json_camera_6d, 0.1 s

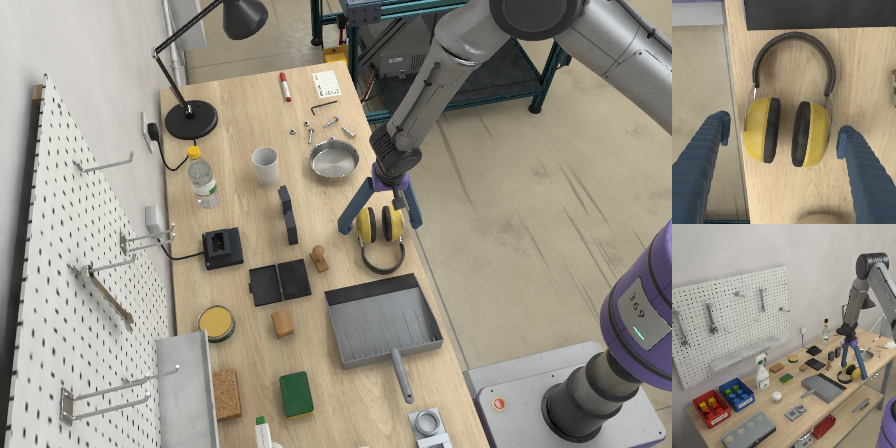R 120 -4 1500, 0 37 93, -100 9 -4, 166. Camera 1270, -1 -57 -82
{"arm": {"position": [0.120, -0.004, 1.500], "rotation": [0.092, 0.927, -0.364, -0.996, 0.085, -0.036], "gripper": 0.166}}

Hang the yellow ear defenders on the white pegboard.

{"arm": {"position": [0.120, -0.004, 1.500], "rotation": [0.093, 0.927, -0.363, -0.996, 0.085, -0.036], "gripper": 0.126}}
